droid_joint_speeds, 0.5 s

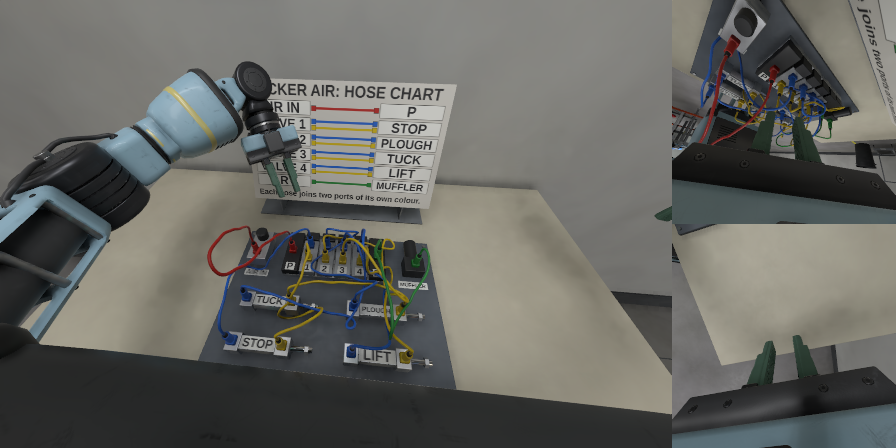R joints 134 75 -99 83 104 -101 99, 462 -523 247, -1 17 -98, 100 1 -1, 26. L joints 107 23 -74 56 115 -110 -104, 542 148 192, -51 -36 -78, 58 -82 0, 25. Torso joints 436. Base. Head 5 50. Camera 174 7 523, 64 6 -76, 9 -100 0

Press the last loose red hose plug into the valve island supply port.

[0.00, 0.00, 0.00, 0.00, 0.00, 0.00, 0.00, 0.77, 0.05, -0.31, -0.17, 0.07, -0.32, 0.13, -0.26, 0.77, 0.000, 0.000, 0.000, 0.000, 0.00, 0.00]
